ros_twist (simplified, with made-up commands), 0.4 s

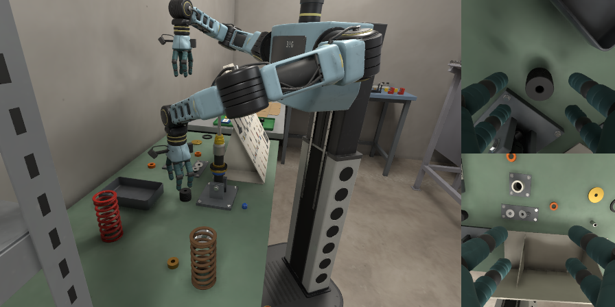R 378 -341 390, 0 0 -100, -39 -92 0, 57, tips 19 -36 131, 19 37 131, -19 37 131, -19 -37 131. L 445 -26 82, -2 0 -100, 22 -98 0, 57, tips 19 37 131, 19 -36 131, -19 -37 131, -19 37 131. Base. Camera 522 731 511, -29 -87 -40, -95 30 3

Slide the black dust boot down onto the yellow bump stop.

right_twist: {linear: {x: 0.000, y: 0.000, z: 0.000}, angular: {x: 0.00, y: 0.00, z: 0.00}}
right_gripper: {position: 0.057}
right_thumb: {thumb_x: 0.000, thumb_y: 0.000, thumb_z: 0.000}
right_index: {index_x: 0.000, index_y: 0.000, index_z: 0.000}
right_middle: {middle_x: 0.000, middle_y: 0.000, middle_z: 0.000}
right_ring: {ring_x: 0.000, ring_y: 0.000, ring_z: 0.000}
left_twist: {linear: {x: 0.000, y: 0.000, z: -0.003}, angular: {x: 0.00, y: 0.00, z: 0.00}}
left_gripper: {position: 0.057}
left_thumb: {thumb_x: 0.000, thumb_y: 0.000, thumb_z: 0.000}
left_index: {index_x: 0.000, index_y: 0.000, index_z: 0.000}
left_middle: {middle_x: 0.000, middle_y: 0.000, middle_z: 0.000}
left_ring: {ring_x: 0.000, ring_y: 0.000, ring_z: 0.000}
cmd_vel: {linear: {x: 0.000, y: 0.000}, angular: {z: 0.000}}
